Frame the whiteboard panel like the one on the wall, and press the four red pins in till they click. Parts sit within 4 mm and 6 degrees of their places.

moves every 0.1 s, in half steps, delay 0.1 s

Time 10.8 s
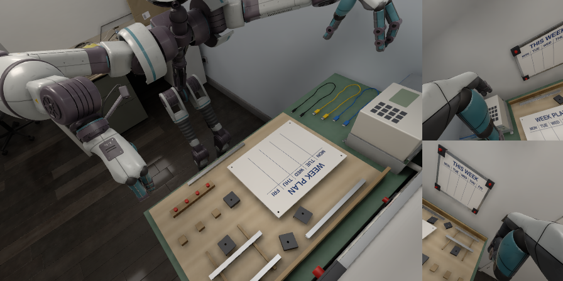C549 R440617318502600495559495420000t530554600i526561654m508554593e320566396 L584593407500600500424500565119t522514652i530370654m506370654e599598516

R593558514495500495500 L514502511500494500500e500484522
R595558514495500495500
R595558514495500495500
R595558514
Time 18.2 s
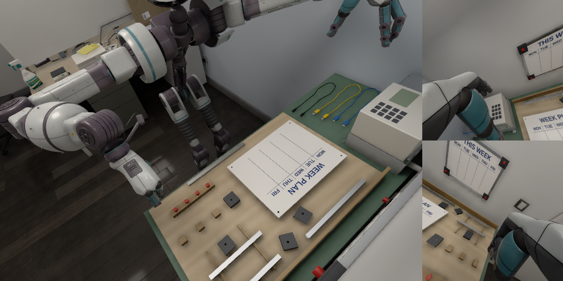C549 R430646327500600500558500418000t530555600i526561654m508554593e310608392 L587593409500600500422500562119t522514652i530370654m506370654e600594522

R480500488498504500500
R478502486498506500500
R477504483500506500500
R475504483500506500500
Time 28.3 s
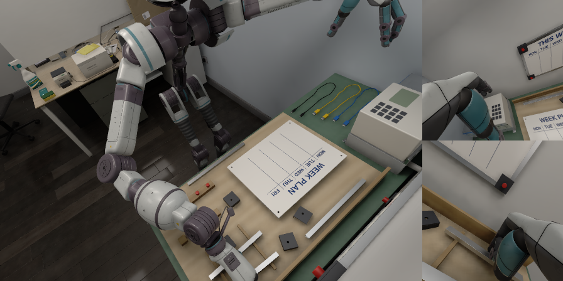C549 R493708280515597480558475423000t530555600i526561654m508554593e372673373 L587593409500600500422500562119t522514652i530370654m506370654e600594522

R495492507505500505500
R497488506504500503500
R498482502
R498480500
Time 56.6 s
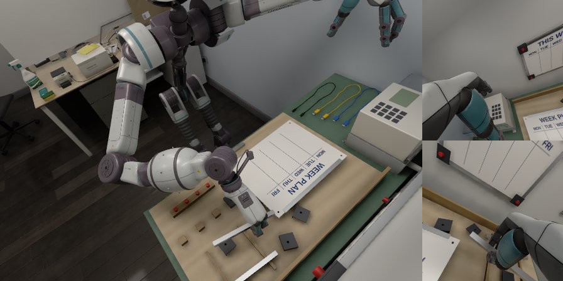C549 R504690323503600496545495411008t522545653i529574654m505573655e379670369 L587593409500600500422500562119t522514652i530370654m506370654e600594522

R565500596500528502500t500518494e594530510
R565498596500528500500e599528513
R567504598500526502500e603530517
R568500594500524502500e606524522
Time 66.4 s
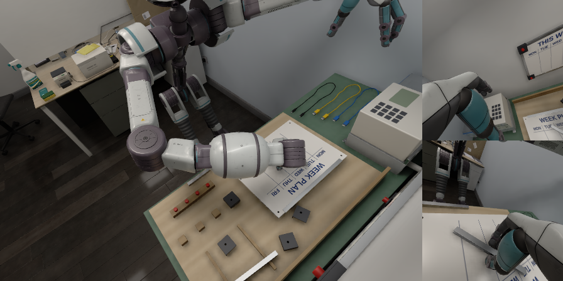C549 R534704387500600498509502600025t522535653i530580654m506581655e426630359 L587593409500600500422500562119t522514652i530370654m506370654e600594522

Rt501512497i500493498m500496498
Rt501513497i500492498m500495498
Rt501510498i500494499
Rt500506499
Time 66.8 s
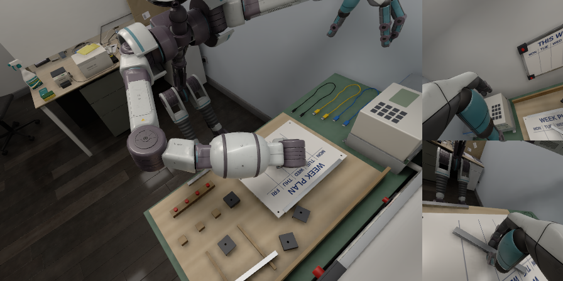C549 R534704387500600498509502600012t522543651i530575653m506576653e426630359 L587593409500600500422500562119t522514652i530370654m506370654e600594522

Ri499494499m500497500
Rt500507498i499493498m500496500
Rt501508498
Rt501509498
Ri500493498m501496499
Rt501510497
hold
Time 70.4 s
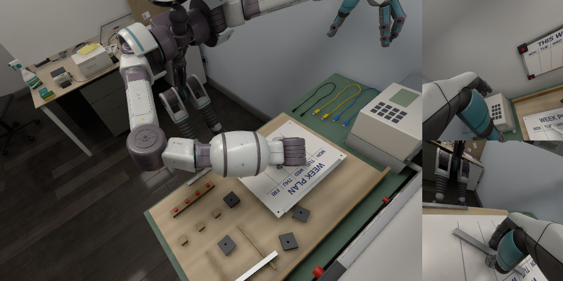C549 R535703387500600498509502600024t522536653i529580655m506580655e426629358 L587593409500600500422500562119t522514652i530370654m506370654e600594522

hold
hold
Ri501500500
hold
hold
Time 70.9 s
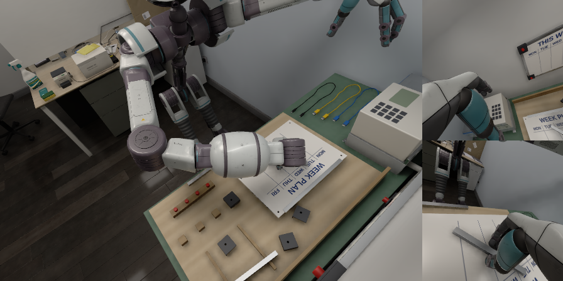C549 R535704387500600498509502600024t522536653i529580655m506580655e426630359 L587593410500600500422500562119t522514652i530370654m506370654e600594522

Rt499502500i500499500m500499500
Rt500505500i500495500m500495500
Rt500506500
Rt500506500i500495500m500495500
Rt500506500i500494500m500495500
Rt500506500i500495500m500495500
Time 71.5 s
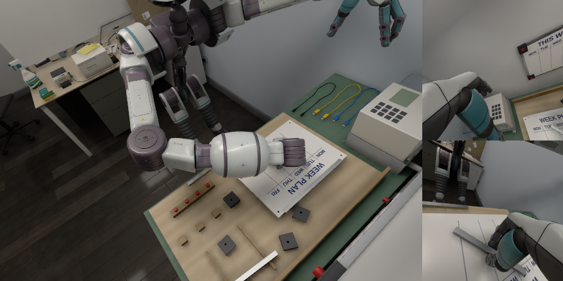C549 R535704387500600498509502600016t522539654i530575655m506575655e426630358 L587593409500600500422500562119t522514652i530370654m506370654e600594522

Rt500502500m500494500
Rt500507498i499497499m500499499
Rt501512496i499494497m500498498
Rt501518494i499491496m500497497
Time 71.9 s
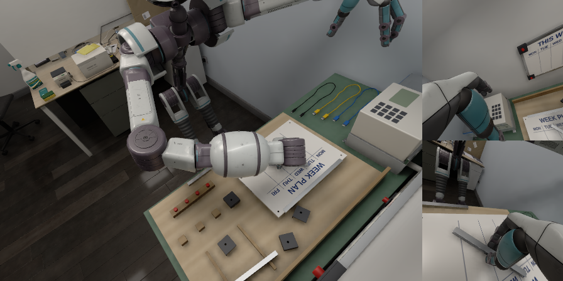C549 R535704387500600498509502600012t522540654i530572655m506572655e426630359 L587593410500600500422500562119t522514652i530370654m506370654e600594522

hold
Ri500490497m501495498
hold
hold
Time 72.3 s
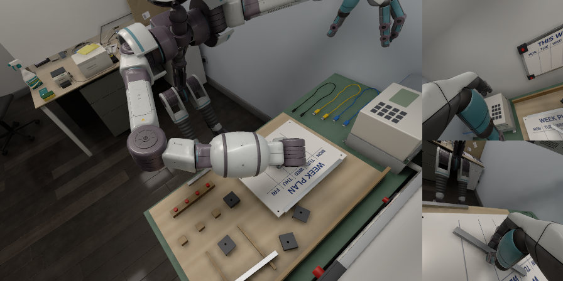C549 R535704387500600498509502600010t522542653i529573655m506573654e426630358 L587593409500600500422500562119t522514652i530370654m506370654e600594522

R498488500e498490498
R500470500e498480498
R511442506500504500500e503468496
R523428517500512500500e507464497
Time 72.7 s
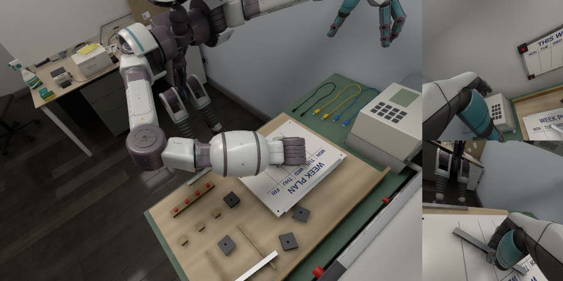C549 R534702387500600498509502600010t522542653i530573655m506573655e426628358 L587593409500600500422500562119t522514652i530370654m506370654e600594522

R550448536500526500500e516476503
R574478549500540500500e531488508
R588500560502548500500e541492512
R590504560502550498500e542490512
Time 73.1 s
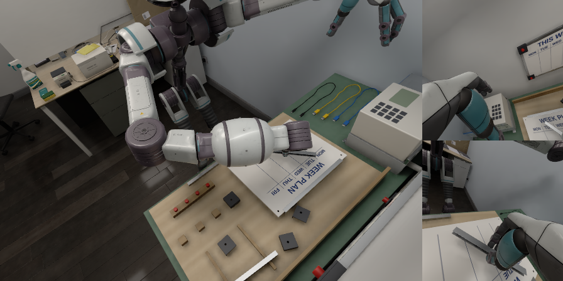C549 R544691394500600498526502596010t522542653i530573655m506573655e430623359 L587593410501600500422501562119t522514652i530370654m506370654e600593522

R591500558500548498500e544484514
R588500560498548498500e550480518
R586500559498550498500e554472518
R588500560499550496500e559462523
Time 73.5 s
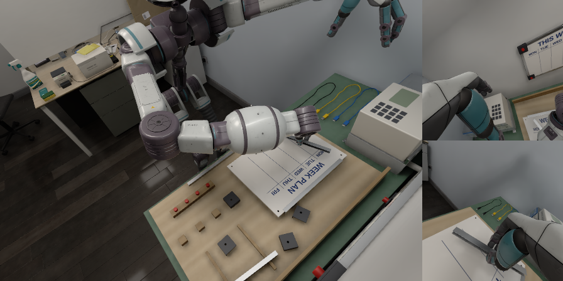C549 R562692407499600499558502582010t522542653i530573655m506573655e441619362 L587593409500600500422500562119t522514652i530370654m506370654e600593522

R588504560501548496500e569456531
R590500560500548498500
R588502560498548498500
R585506559498546498500
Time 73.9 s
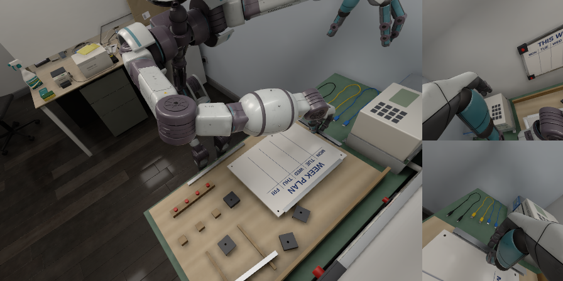C549 R580692419499600499583502556010t522542653i530573655m506573655e455610369 L587593409500600500422500562119t522514652i530370654m506370654e600593522

R563530545499536496500e572462550
R538560526498522498500e550496536
R517568507498510498500e529518520
R506556499e515524509
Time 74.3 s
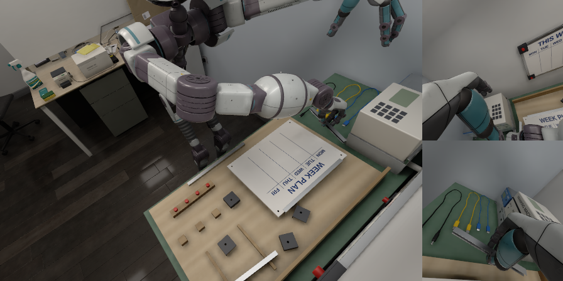C549 R593696429499600499594502535010t522542653i530573655m506573655e470603379 L587593410500600500422500562119t522514652i530370654m506370654e600594522

R500530498
hold
hold
hold
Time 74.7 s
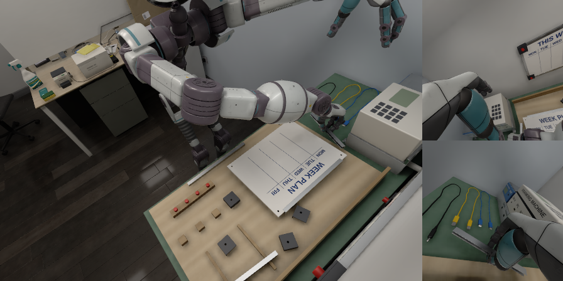C549 R594705429500600499595501532010t522542653i530573655m506573655e472607380 L587593409500600500422500563119t522514652i530370654m506370654e600594522

R491504496
R481506490502502498500
R482506488
R487506491
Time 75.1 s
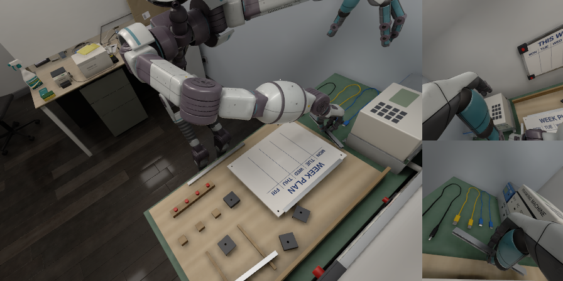C549 R593706429500600499595500532010t522542653i530573655m506573655e470607379 L587593410500600500422500562119t522514652i530370654m506370654e600594522

R491508496
R493508497
R495504495500502502500
R495500495500504502500t502515496m500493497
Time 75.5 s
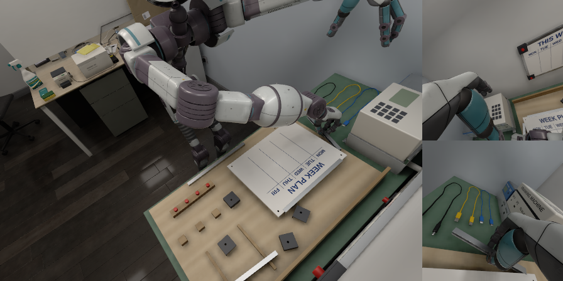C549 R591707427501600499595500531010t521542653i530572655m506574655e468607377 L587593409500600500422500562119t522514652i530370654m506370654e600594522

R494496497500506500500
R494496497500506500500e491500494
hold
R498500498
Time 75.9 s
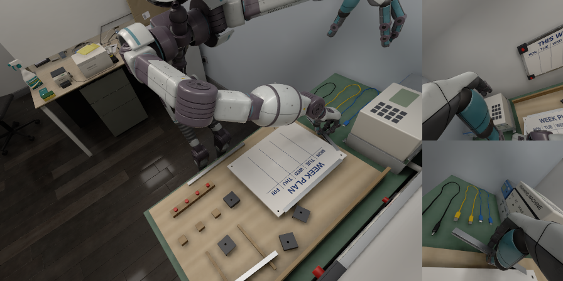C549 R590707427500600499596500528010t521542654i530572655m506573655e467606377 L587593409500600500422500563119t522514652i530370654m506370654e600594522

hold
hold
Rt501508498i500495498m500497499
R500500500t501500500i500499500m500499500
Rt500499500i500501500m500501500
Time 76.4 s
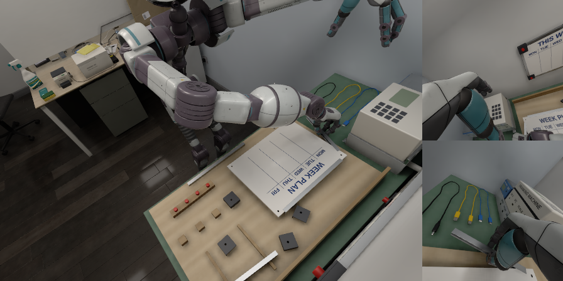C549 R589707426500600499596500528011t521541654i530572655m506573655e467607376 L587593409500600500422500562119t522514652i530370654m506370654e600594522

Ri500501500
Rt500500499i500501500m500501500
Rt500499500i500501500m500501500
Rt500496500i500505500m500505500
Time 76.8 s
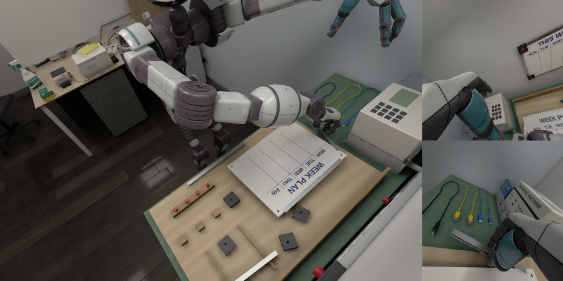C549 R589707426500600499596500528014t521539654i530574655m506575655e467607376 L587593409500600500422500562119t522514652i530370654m506370654e600594522

Rt500496500i500506500m500506500
Rt500498500m500503500
Ri500502500
hold
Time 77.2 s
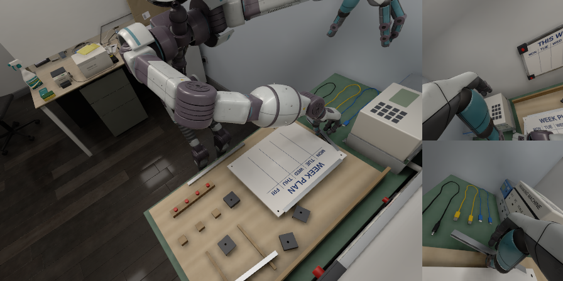C549 R589707426500600499596500528022t521536654i530579655m506579655e467607376 L587593409500600500422500562119t522514652i530370654m506370654e600594522

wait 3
R502500500497500506500
R506500501495498517500
R509498504492496531500
R513500507488496541500
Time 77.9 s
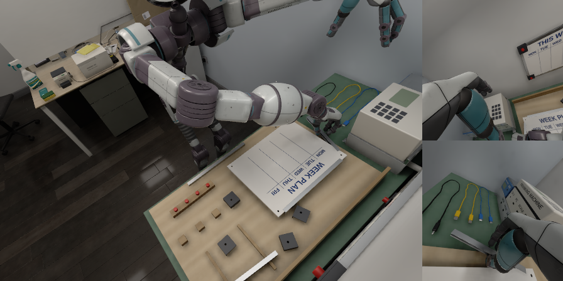C549 R590707426495600497596506528022t521536654i530579655m506579655e469607378 L587593409500600500422500563119t522514652i530370654m506370654e600594522

R514502503487496544500e572522560
R515502497487496546500e569550564
R508502491488496541500e560558558
R504500491490494531500e540548546
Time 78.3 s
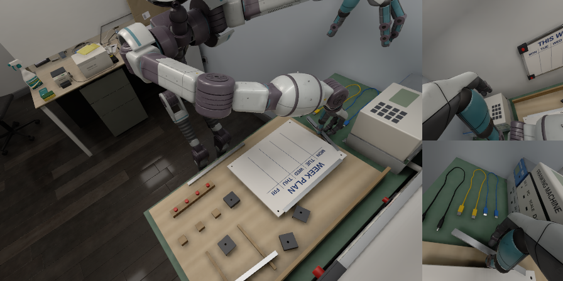C549 R591707426465593489589536529022t521536654i530579655m506579655e483612389 L587593410500600500422500562119t522514652i530370654m506370654e600594522

R496500489493492517500e522532525
R491500492495490507500e505522507
R489498492498488502500e493516495
R489500496500486500500e492516490
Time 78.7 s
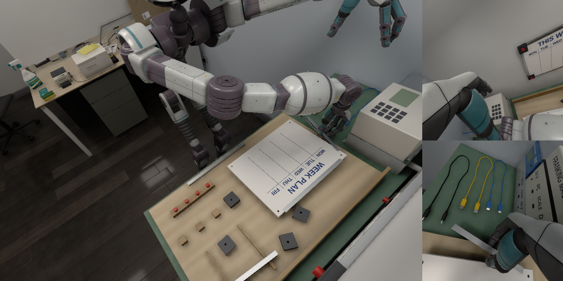C549 R590707424453586483581550530022t521536654i530579655m506579655e488620395 L587593409500600500422500562119t522514652i530370654m506370654e600594522

R487504495500488500500e492518488
R489502496500488500500e488518488
R491498494500488500500e489516492
R489500496500488502500e493518495
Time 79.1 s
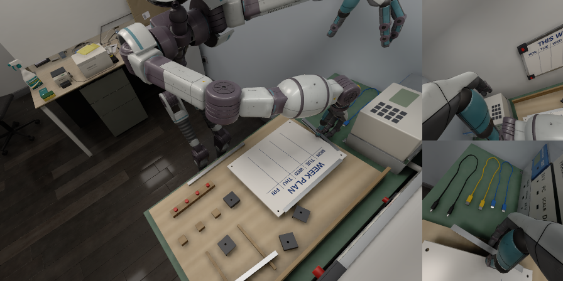C549 R588706422454586478578550537022t521536654i530579655m506579655e485623393 L587593409500600500422500562119t522514652i530370654m506370654e600594522

R489500496500488502500e491518494
R488502498500486500500e489520492
R489498496500486500500e489516492
R489500496500488500500e489518492
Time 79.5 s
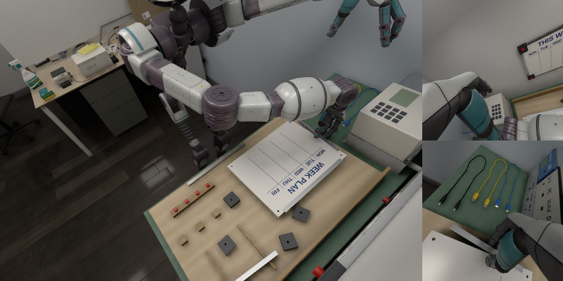C549 R586706421457586473574551545022t521536654i530579655m506579655e483627391 L587593409500600500422500562119t522514652i530370654m506370654e600594522

R489502496500488500500e489520492
R489500496500488500500e489520492
R491500496500490502500e493520497
R493500497500494502500e494518499
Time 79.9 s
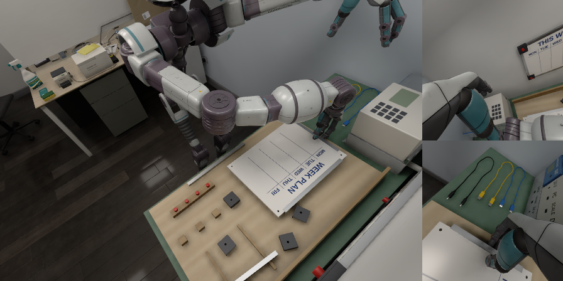C549 R583706420460586470570550551022t521536654i530579655m506579655e481631389 L587593409500600500422500562119t522514652i530370654m506370654e600594522

R496500499500496500500e496514499
hold
Rm500500499
hold
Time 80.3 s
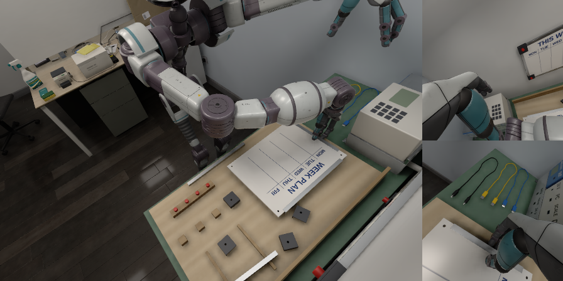C549 R583706419461586468568551554023t521536654i530580655m506579655e480634389 L587593409500600500422500562119t522514652i530370654m506370654e600594522

hold
R509478504505502493500t500499500i500501500m500501500
R513456507511500486500
R486440499519492477500
R445444492523482474500
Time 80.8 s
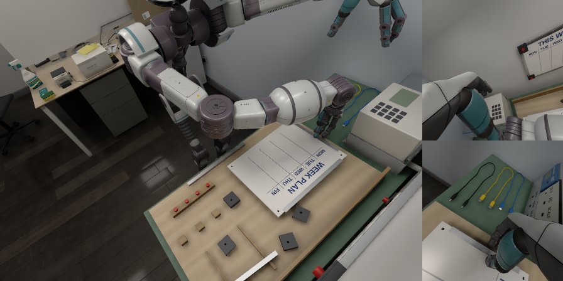C549 R584702420465589471570545555024t521536654i530580655m506580654e478633387 L587593409500600500422500562119t522514652i530370654m506370654e600594522

R408464480520470479500e385518419
R390488479514462488500e391520432
R384502478511458494500e397522444
R384506480509456496500e399520452
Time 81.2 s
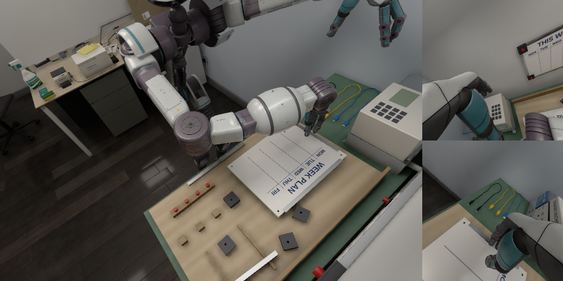C549 R569694417483596478563528573024t521535654i530581655m506580654e457636372 L586593409500600500422500563119t522514652i530370654m506370654e600594522

R384504480509456498500
R382504480508456500500
R382506480510456500500
R382506478510458500500e409512477
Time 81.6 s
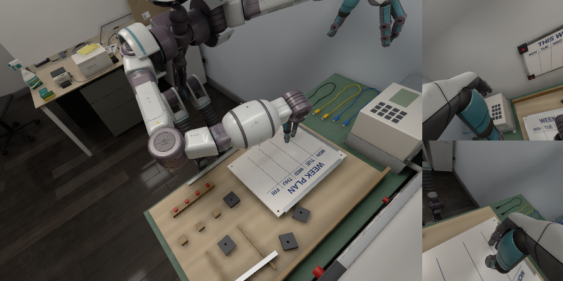C549 R546695413494598479537522590024t521535654i530581655m506580654e436640363 L587593410500600500422500562119t522514652i530370654m506370654e600594522

R384506478512458502500e412506479
R384504478512456502500e416504484
R384504480509456504500e417504488
R384504478509456504500e420502491
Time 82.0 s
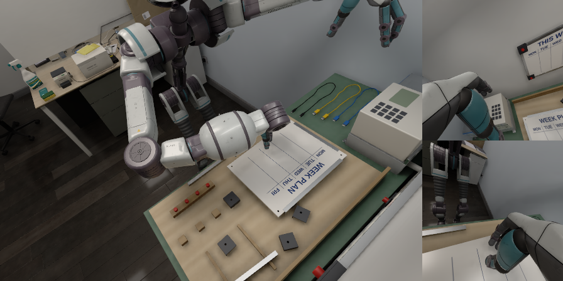C549 R522696408500599485508515599025t521535654i530581655m506580654e416643359 L587593409500600500422500563119t522514652i530370654m506370654e600594522

R384506478509456504500e422500493
R384506478509456504500e423498496
R386504478509456506500e427494498
R386504478509458508500e431492501
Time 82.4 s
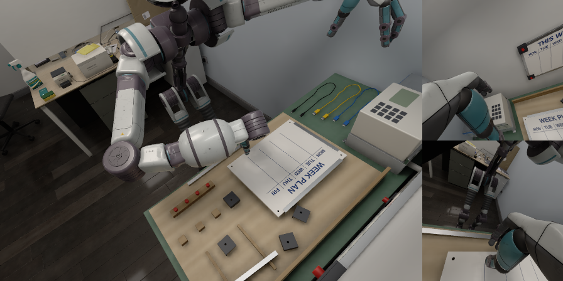C549 R499697403503600491476510597025t521535654i530581655m506580654e399642357 L587593409500600500422500563119t522514652i530370654m506370654e600594522

R386504478509458508500e430492503
R388506479509458508500e432492503
R406506482507464505500e444492504
R431504487505472505500e458494504
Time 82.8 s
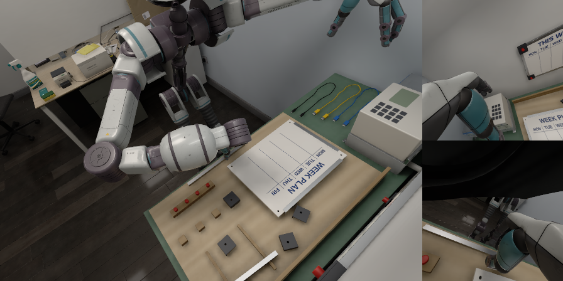C549 R475698398501600497448503586025t521535654i530581655m506580654e383641358 L587593409500600500422500562119t522514652i530370654m506370654e600594522

R463502493503484505500e481496503
R486502497
hold
hold
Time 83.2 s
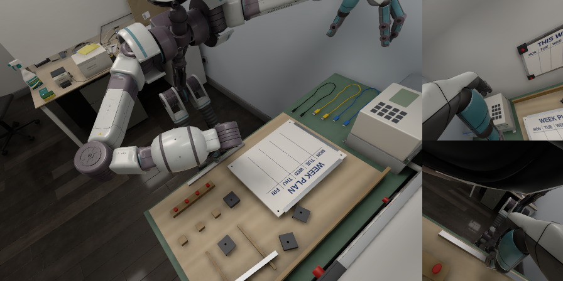C549 R466698397500600500438500578025t521535654i530581655m506580654e377640358 L587593409500600500422500562119t522514652i530370654m506370654e600594522

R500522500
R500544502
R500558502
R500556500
